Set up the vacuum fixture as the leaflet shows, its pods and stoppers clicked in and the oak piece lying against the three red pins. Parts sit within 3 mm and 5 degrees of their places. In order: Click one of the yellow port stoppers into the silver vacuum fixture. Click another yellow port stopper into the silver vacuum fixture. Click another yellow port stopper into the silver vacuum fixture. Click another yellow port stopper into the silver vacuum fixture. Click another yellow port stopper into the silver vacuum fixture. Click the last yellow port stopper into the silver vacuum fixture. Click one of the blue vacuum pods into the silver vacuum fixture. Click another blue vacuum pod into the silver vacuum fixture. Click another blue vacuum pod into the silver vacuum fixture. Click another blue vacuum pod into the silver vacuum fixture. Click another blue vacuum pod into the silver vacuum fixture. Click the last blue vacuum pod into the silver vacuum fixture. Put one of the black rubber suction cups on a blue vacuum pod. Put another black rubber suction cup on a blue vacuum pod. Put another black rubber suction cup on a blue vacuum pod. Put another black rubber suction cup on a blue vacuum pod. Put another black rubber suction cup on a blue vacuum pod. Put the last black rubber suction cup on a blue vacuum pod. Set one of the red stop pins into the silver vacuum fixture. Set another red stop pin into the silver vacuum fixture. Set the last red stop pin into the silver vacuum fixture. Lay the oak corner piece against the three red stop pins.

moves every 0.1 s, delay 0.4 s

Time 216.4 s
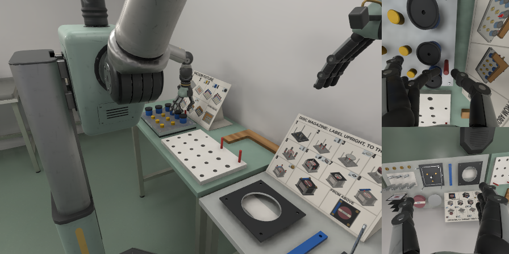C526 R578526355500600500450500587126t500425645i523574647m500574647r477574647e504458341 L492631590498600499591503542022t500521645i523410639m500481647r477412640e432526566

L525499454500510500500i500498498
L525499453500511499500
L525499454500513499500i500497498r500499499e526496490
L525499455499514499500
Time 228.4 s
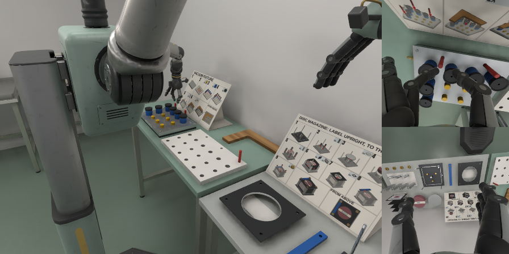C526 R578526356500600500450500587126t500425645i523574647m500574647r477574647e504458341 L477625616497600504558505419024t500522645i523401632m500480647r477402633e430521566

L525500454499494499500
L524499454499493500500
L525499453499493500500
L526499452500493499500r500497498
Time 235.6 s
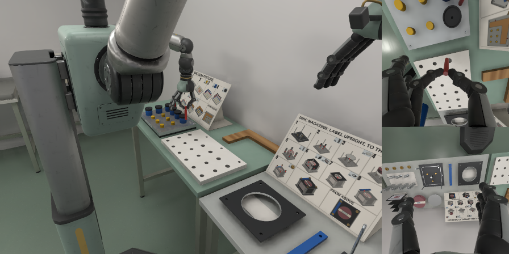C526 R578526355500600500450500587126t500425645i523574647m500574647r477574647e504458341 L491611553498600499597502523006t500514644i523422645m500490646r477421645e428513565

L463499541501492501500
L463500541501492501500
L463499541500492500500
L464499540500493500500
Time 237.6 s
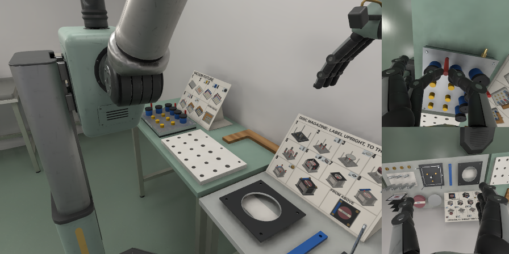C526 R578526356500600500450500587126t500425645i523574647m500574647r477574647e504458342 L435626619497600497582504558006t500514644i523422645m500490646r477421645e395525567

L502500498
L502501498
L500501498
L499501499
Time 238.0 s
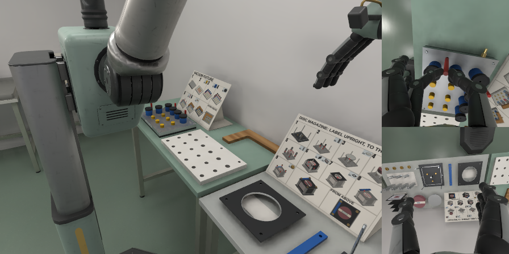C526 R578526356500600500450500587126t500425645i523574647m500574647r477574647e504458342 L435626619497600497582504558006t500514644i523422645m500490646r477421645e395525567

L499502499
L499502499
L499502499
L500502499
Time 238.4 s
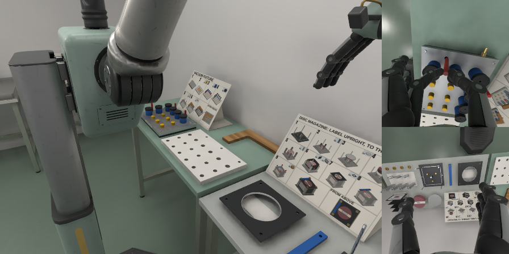C526 R578526356500600500450500587126t500425645i523574647m500574647r477574647e504458342 L436627618497600497582504557006t500514644i523422645m500490646r477421645e395525567

L500501498
L499500498
L499500499
hold
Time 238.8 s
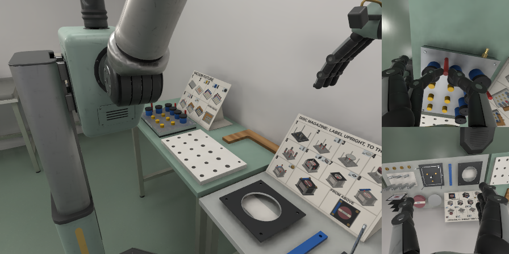C526 R578526356500600500450500587126t500425645i523574647m500574647r477574647e504458342 L436628618497600497582504558006t500514644i523422645m500490646r477421645e396525567

hold
hold
L499501499
L499503499e503506500
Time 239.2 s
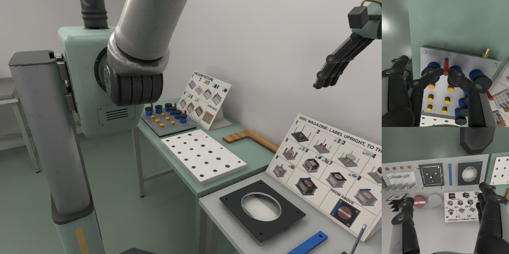C526 R578526356500600500450500587126t500425645i523574647m500574647r477574647e504458342 L436629618497600497582504558006t500514644i523422645m500490646r477421645e396526567

L499504499e502507501
L499505499e503505501
L500504499
L500504499
L499504499
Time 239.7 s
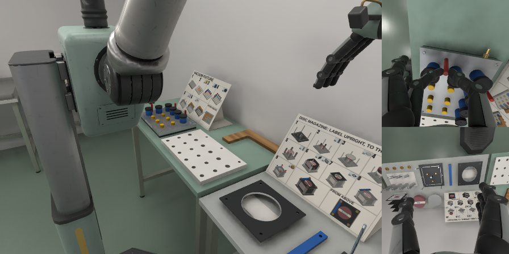C526 R578526356500600500450500587126t500425645i523574647m500574647r477574647e504458341 L436630618497600497582504557006t500514644i523422645m500490646r477421645e396527568

hold
hold
hold
hold
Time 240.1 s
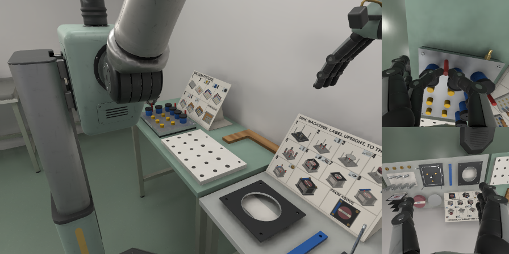C526 R578526356500600500450500587126t500425645i523574647m500574647r477574647e504458341 L435633618497600497582504557006t500514644i523422645m500490646r477421645e397528568

L499499499t500488495m500519491r500501500
Lt500495498m500508497
Lt500501500m500500501r500499500
Lm500499500r500499500
Lt500501500
L500499499t500501500m500500499
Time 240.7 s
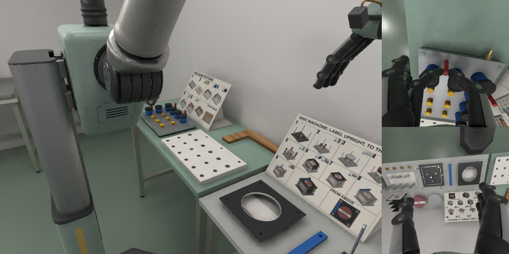C526 R578526356500600500450500587126t500425645i523574647m500574647r477574647e504458341 L435633618497600497582504558006t500514644i523422645m500490646r477422645e397528568

Lt500502500m500499499
L500497499t500507500i500494497m500493499r500495497
L499492499t500508500i500487493m500491500r500486492
L498485498t500505500i500486492m500494500r500486492
L495477496t500502500i500487492r500487491
L490472493t500499500i500489493r500489492
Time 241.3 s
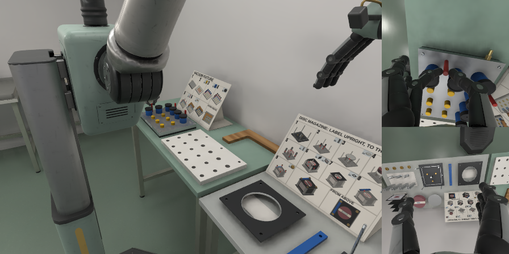C526 R578526356500600500450500587126t500425645i523574647m500574647r477574647e504458341 L435633618497600497582504558011t500516645i523422645m500487647r477421645e397528568

L477475486501500500500t500499500i500491494r500491493
L467482479i500494495
L470489481500500499500i500497497
L479494487500500499500i500497497r500498499
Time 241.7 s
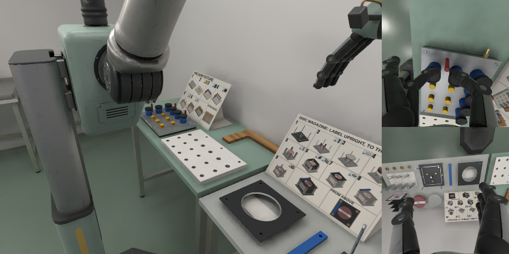C526 R578526356500600500450500587126t500425645i523574647m500574647r477574647e504458341 L435627618497600498582504557024t500522645i523408637m500480646r477407637e394527567

L486496491
L487496492500500500500
L487496491500500499500
L483496489i500496496
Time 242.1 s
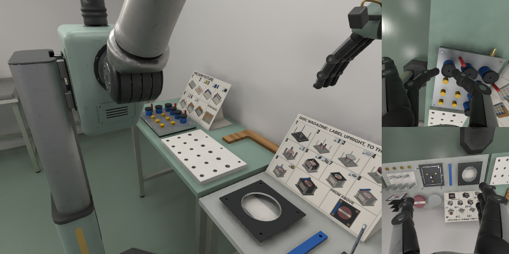C526 R578526355500600500450500587126t500425645i523574647m500574647r477574647e504458341 L423619611498600499582503558023t500522645i523400632m500480646r477399630e377527562

Re501501501 L475493485501500499500r500498498e475501485
L471492483501500499500e471497482
L475496485e478495485
L485499490e487495491
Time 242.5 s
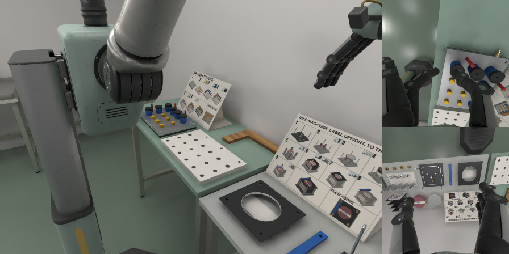C526 R578526356500600500450500587126t500425645i523574647m500574647r477574647e505458341 L418618608499600499582502557023t500522645i523400632m500480646r477399631e369529559

L493500495
L499500498500500500500
hold
hold
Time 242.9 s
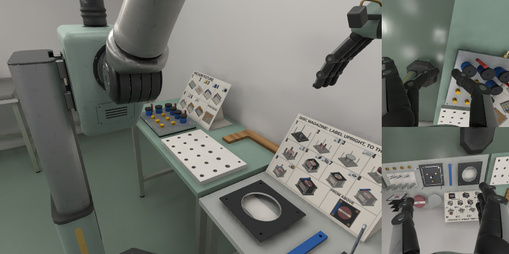C526 R578526355500600500450500587126t500425645i523574647m500574647r477574647e504458341 L407616602500600500582500558023t500522645i523400631m500480646r477399631e358529552

Lt500501501i500498498m500499501
Lt500511504i500503502m500489503r500503502
Lt500527506i500511508m500476504r500509507
Lt500542502i500518511m500458501r500517511
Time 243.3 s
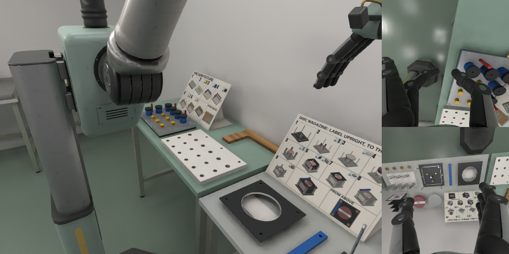C526 R578526356500600500450500587126t500425645i523574647m500574647r477574647e505458341 L406616601500600500582500557023t500522645i523400631m500480646r477399631e356528550

Lt500546496i500515508m500457497r500520510
Lt500532495m500470496r500515507
Li500502500m500485496
Li500504500r500502500
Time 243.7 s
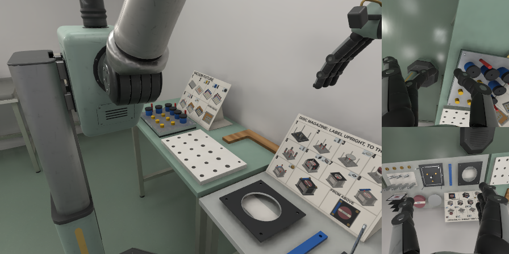C526 R578526356500600500450500587126t500425645i523574647m500574647r477574647e504458341 L405616601500600500582500557034t500527647i523404635m500474649r477402634e356528550

Li500504501m500498499
Lt500502499m500499500 B500500498
B500500490
B500501477
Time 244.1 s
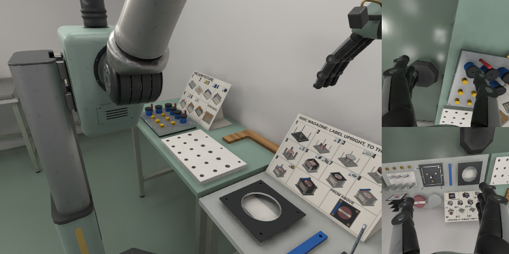C526 R578526356500600500450500587126t500425645i523574647m500574647r477574647e504458341 L405616601500600500582500557126t500573646i523422645m500428647r477426647e356528550

B500502462
B500502450
B500503440
B500503433
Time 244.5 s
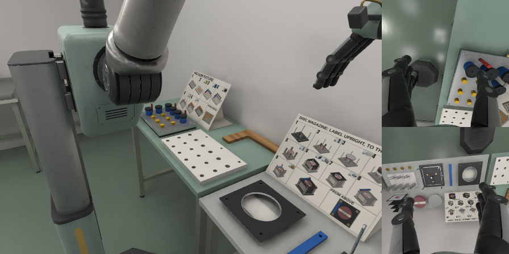C526 R577526354500600500451500587126t500425645i523574647m500574647r477574647e504458340 L407616601500600500582500557126t500575645i523426646m500426646r477426647e358528551

B500503429
B500503428
B499504429
B499503435
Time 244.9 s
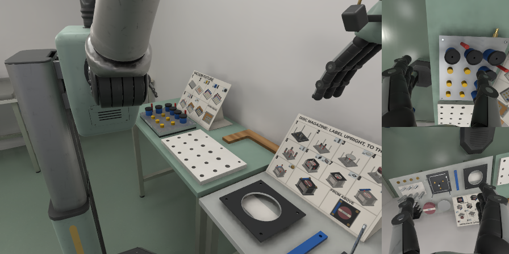C526 R565526333500600500464500593126t500425645i523574647m500574647r477574647e491458331 L433616602500600500590500544126t500575645i523426646m500426646r477426647e377528560

B500502445
B500502456
B500502469
B500501484
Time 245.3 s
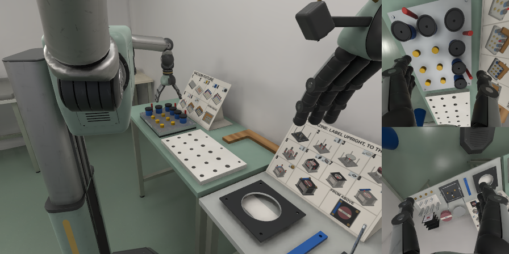C526 R546526309500600500483500598126t500425645i523574647m500574647r477574647e469458320 L466616598500600500596500526126t500575645i523426646m500426647r477426647e407528568

hold
hold
L499499500
hold
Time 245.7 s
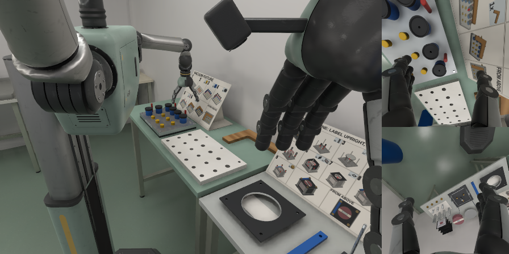C526 R525526292500600500499500600126t500425645i523574647m500574647r477574647e454458315 L494616590500600500599500510126t500575645i523426646m500426647r477426647e426528570

hold
L499501493500498500500t500498500i500503500m500502500r500502500
L499502487500496500500t500495500i500506500m500506500r500506500
L499503484500493500500t500492500i500509500m500509500r500509500e498495500
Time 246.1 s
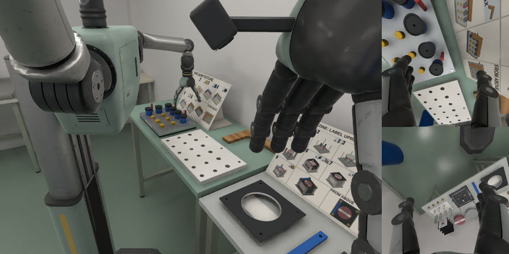C526 R524526291500600500500500600126t500425645i523574647m500574647r477574647e453458315 L495616590500600500600500509126t500575645i523426646m500426647r477426647e428528570

L498504482500489500500t500490499i500510500m500510500r500510500e498493500
L499506478500485500500t500490499i500510500m500510500r500510500
L500506475500482500500t500492500i500510500m500510500r500510500
L501506474500481500500t500493500i500511500m500511500r500511500
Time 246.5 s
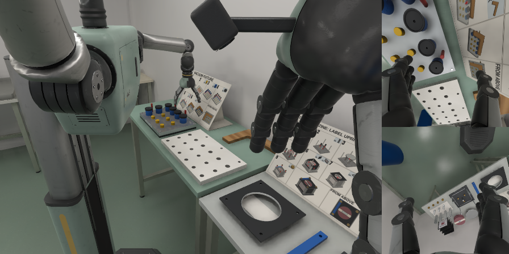C526 R524526291500600500500500600126t500425645i523574647m500574647r477574647e453458315 L495617587500600500599500512126t500573646i523429647m500429647r477429647e427528570

L502507475500482500500t500494500i500511500m500511500r500511500
L504507476500482499500t500493500i500511500m500511500r500511500
L505507476500481499500t500493500i500505500m500504500r500504500
L507507477499481500500t500492500i500504500m500504500r500504500
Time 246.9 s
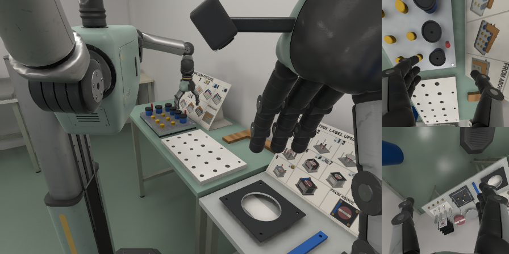C526 R524526291500600500500500600126t500425645i523574647m500574647r477574647e453458315 L495619579500600500595500530104t500563645i523440647m500440647r477440647e427527570

L509507478499481500500t500491499
L511507479500481500500t500499500i500503500m500503500r500503500
L512507480500481500500t500501500i500501500m500501500r500501500
L515507482500481500500t500499500
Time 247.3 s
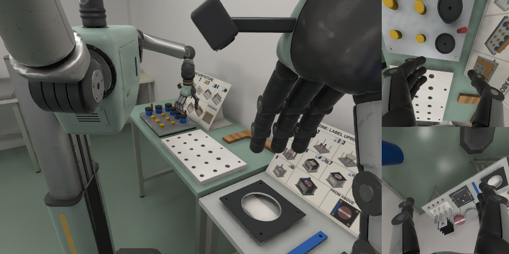C526 R524526291500600500500500600126t500425645i523574647m500574647r477574647e453458315 L497623568500600501581500559083t500555646i523454647m500454647r477454647e428527570

L517506485500481500500t500498500
L520507486500481500500t500492500i500503500m500504500r500504500
L522507486500481499500t500498500i500499500m500501500r500501500
L524507487500481499500t500499500i500501500
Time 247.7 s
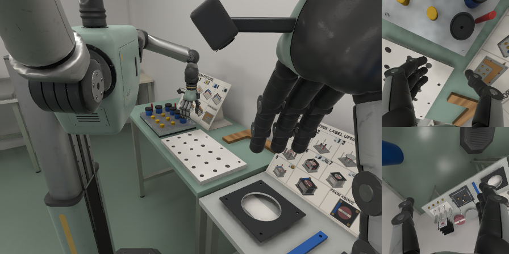C526 R524526291500600500500500600126t500425645i523574647m500574647r477574647e453458315 L502626558500600500561500579077t500550645i523456647m500456647r477456647e435528571

L526507489500481500500t500499500i500499500m500498500r500499500
L528507490500482500500r500499500
L531507490500482500500m500499500
L533506492500481500500
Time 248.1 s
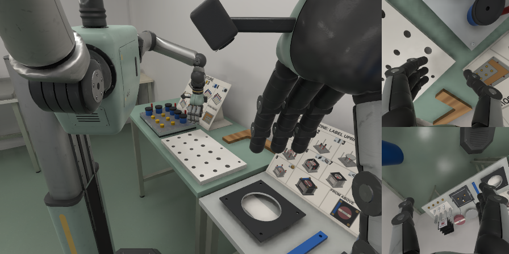C526 R524526291500600500500500600126t500425645i523574647m500574647r477574647e453458315 L510629553500600500539500592072t500547645i523457647m500457647r477457647e446530571

L535506494500481499500e535504490
L536506495500482499500
L539506496500481499500
L538507497500481500500
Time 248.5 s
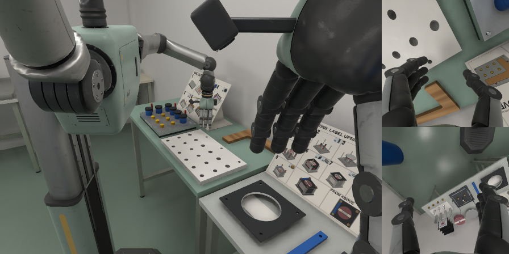C526 R524526291500600500500500600126t500425645i523574647m500574647r477574647e453458315 L524633548500600500508500600072t500546645i523457647m500456647r477457647e460533569

L540506497500482500500
L542506497501482500500
L540507498501483499500
L536507499500489499500
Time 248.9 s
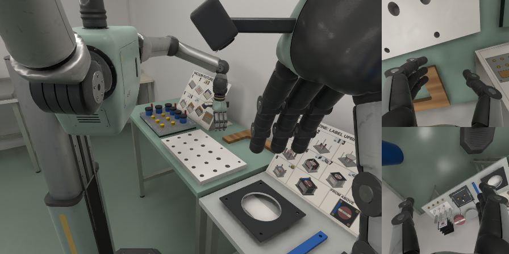C526 R524526291500600500500500600126t500425645i523574647m500574647r477574647e453458315 L540636545500600500479500598071t500546645i523457647m500456647r477457647e475535563

L531506500500495499500
L521506500
L510507500
L503505500
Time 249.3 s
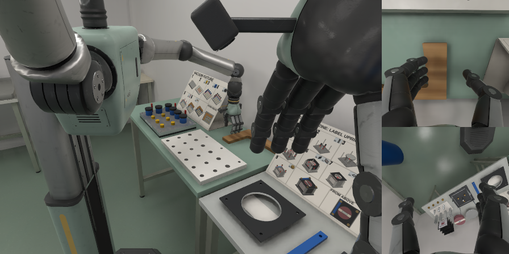C526 R524526291500600500500500600126t500425645i523574647m500574647r477574647e453458315 L558640544500600500453500589071t500546645i523457647m500456647r477457647e491539553

hold
hold
hold
L499504501
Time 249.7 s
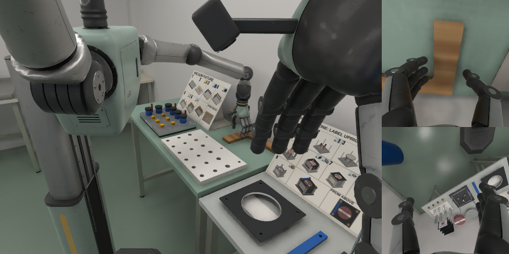C526 R524526291500600500500500600126t500425645i523574647m500574647r477574647e452458315 L569643544500600500450500586071t500546645i523457647m500456647r477457647e500542545

L500510502
L500514501
L500513500
L499511500
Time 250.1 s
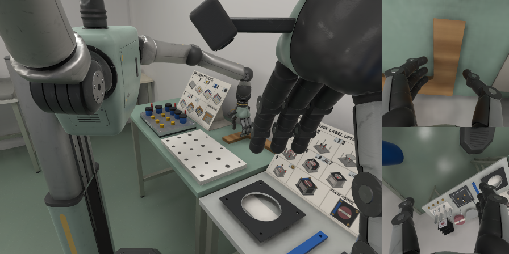C526 R524526291500600500500500600126t500425645i523574647m500574647r477574647e452458315 L569644544500600500450500586071t500546645i523457647m500456647r477457647e501543545

L499507500i500502500m500501500r500502500
L498503500t500496500i500505500m500505500r500505500
hold
Lt500496500i500505500m500505500r500505500
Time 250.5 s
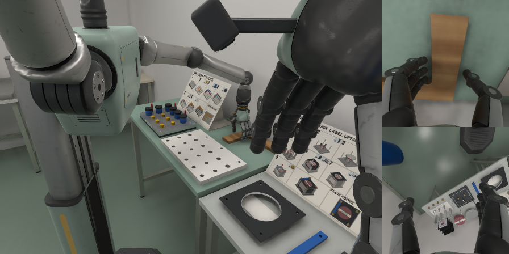C526 R524526291500600500500500600126t500425645i523574647m500574647r477574647e453458315 L569649545500600500450500586071t500546645i523457647m500456647r477457647e502546542

Lt500496500i500505500m500505500r500505500
Lt500495500i500505500m500505500r500505500
Li500505500m500505500r500505500
Lt500495500i500505500m500505500r500505500
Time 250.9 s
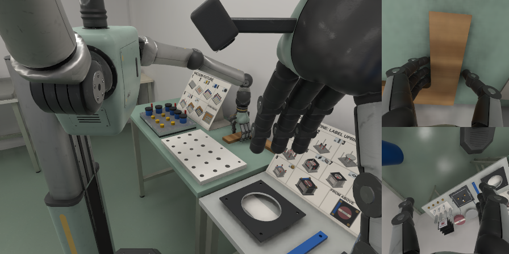C526 R524526291500600500500500600126t500425645i523574647m500574647r477574647e452458315 L569651545500600500450500586066t500543645i523460647m500459647r477460647e502547542

Lt500499500i500501500m500505500r500501500
Lt500495499i500502499m500502499r500502499
Lt500484497i500507499m500507499r500508499
L499494500t500474493i500513497m500512497r500513497
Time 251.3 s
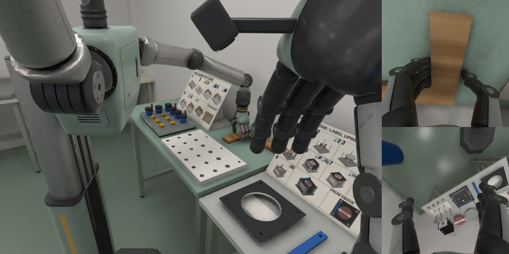C526 R524526291500600500500500600126t500425645i523574647m500574647r477574647e453458315 L569651545500600500450500586056t500539645i523465647m500465647r477465647e502547542

L499487499t500472492i500515497m500515497r500515497
L497477499t500472492i500516497m500516497r500516497
L494470498r500517496e494482511
L481465497
L468466495m500516496
L456473494
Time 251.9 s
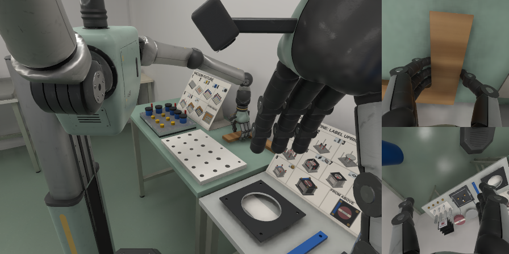C526 R524526291500600500500500600126t500425645i523574647m500574647r477574647e453458315 L569649545500600500450500586052t500536645i523466646m500466647r477466647e502546543

L450481494
L448489495
L449493496
L447494498
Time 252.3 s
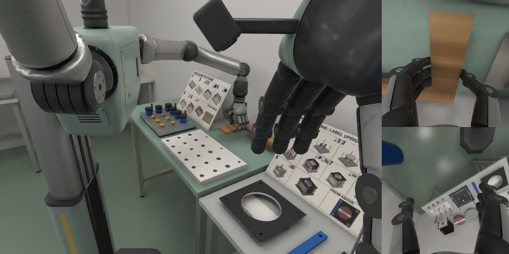C526 R524526291500600500500500600126t500425645i523574647m500574647r477574647e452458315 L562636544500600501450500586052t500536645i523466646m500466647r477466647e493538552

L447494501
L447495505
L448494510
L450494515
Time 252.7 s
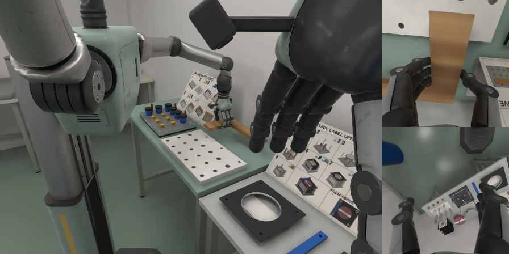C526 R524526291500600500500500600126t500425645i523574647m500574647r477574647e453458315 L540631542500600501450500586052t500536645i523467646m500466647r477466647e474535564

L451493520
L454493525
L456492529e450491498
L460491533e454493495
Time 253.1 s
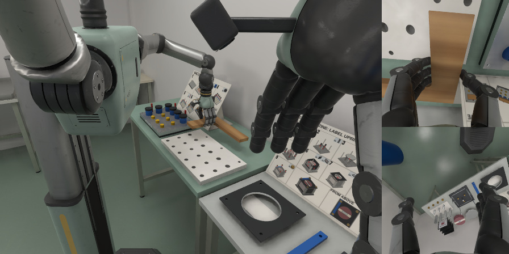C526 R524526291500600500500500600126t500425645i523574647m500574647r477574647e453458315 L517629544500600501450500586052t500536645i523466646m500466647r477466647e454532570

L463491536
L464492538
L465492539
L467492540
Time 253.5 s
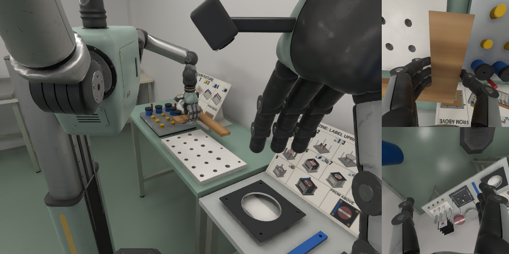C526 R524526291500600500500500600126t500425645i523574647m500574647r477574647e453458315 L497626555500600500450500586052t500536645i523467646m500466647r477466647e431527571

L466492541
L467492540e483486492
L466491541
L466491540
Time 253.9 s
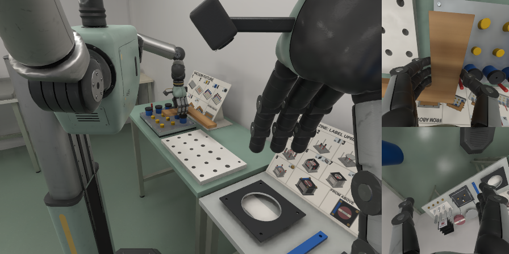C526 R524526291500600500500500600126t500425645i523574647m500574647r477574647e453458315 L482623571500600500450500586052t500536645i523467646m500466647r477466647e415523567

L466492538
L466495537
L467498535
L472503528e499502500
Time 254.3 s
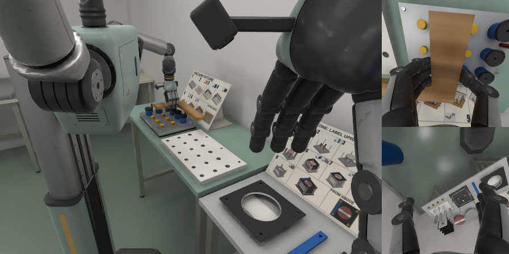C526 R524526291500600500500500600126t500425645i523574647m500574647r477574647e453458315 L467621590500600500450500586052t500536645i523467646m500466647r477466647e406518564

L477507522
L486508513
L492507505
L497504501
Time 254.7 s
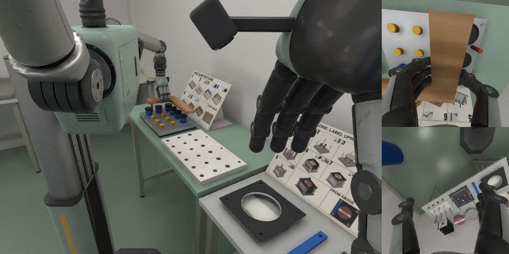C526 R524526291500600500500500600126t500425645i523574647m500574647r477574647e453458315 L453619606500600500450500586052t500536645i523467646m500466647r477466647e403515562

hold
hold
hold
L499498498500500497500
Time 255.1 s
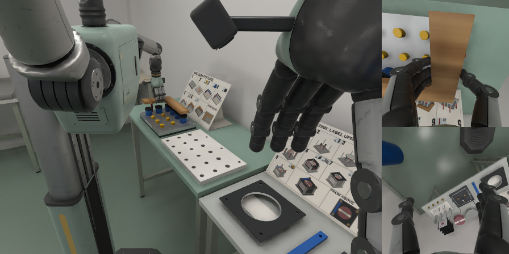C526 R524526292500600500500500600126t500425645i523574647m500574647r477574647e453458315 L447623613500600500450500586052t500536645i523467646m500466647r477466647e404517563

L499499497500500495500
L499500497500500494500
L499501498500501494500
L499505499
